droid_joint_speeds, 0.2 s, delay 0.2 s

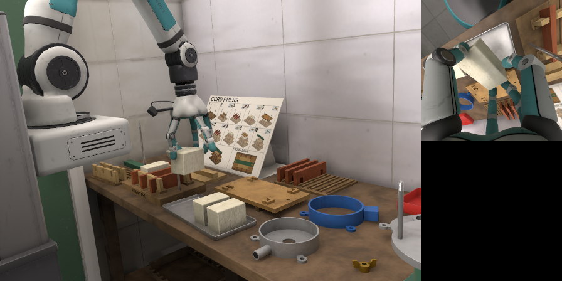R joints 1 11 138 -6 32 0, 404 -16 183, -1 -5 -100, 100 8 -1, 72, tips 0 -73 148, 41 -13 147, 13 24 151, -16 26 152, -111 -36 130. Torso joints 754. Base. Camera -243 -822 423, 65 73 -21, 73 -68 -9

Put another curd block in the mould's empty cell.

[-0.62, -0.25, 0.14, 0.02, 0.12, -1.34, 0.64, 0.000, 0.000, 0.000, 0.000, 0.000, 0.000, 0.000, 0.000, 0.000, 0.000, 0.000, 0.000, 0.000, 0.000, 0.000, 0.000, 0.000, 0.000, 0.00]
